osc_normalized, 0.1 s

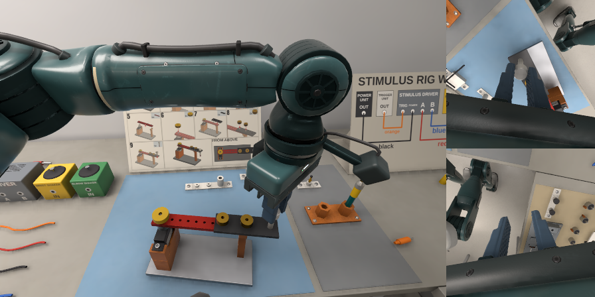R 179 -398 1080, -1 0 -100, 37 -93 -1, 33. L 307 -111 1027, 0 0 -100, -61 79 0, 18. Base. Head -6 37. Camera 116 -9 1301, 79 -8 -60, -10 -100 0

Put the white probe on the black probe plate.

[0.000, 0.000, 0.000, 0.000, 0.000, 0.000, 0.41, 0.000, 0.000, -0.058, 0.000, 0.000, 0.000, 0.99, 0.000, 0.000, 0.000, 0.000, 0.000]
